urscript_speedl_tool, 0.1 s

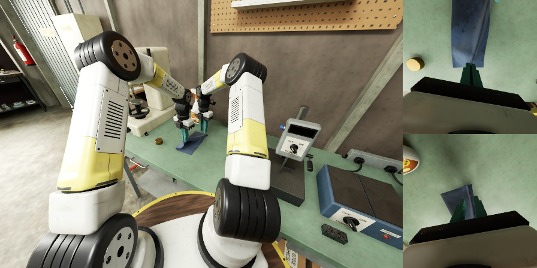R 14 507 771, 0 100 0, 80 0 -60, 24. L -94 487 640, 0 100 0, 80 0 -61, 3. Camera 569, 0 57 82, 100 0 0

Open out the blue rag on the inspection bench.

speedl(in_tool([-0.025, 0.011, 0.085, 0.00, 0.00, 0.00]), a=5) # right
rq_move(199) # right
speedl(in_tool([0.000, 0.000, 0.000, 0.00, 0.00, 0.00]), a=5) # left
rq_move(241) # left
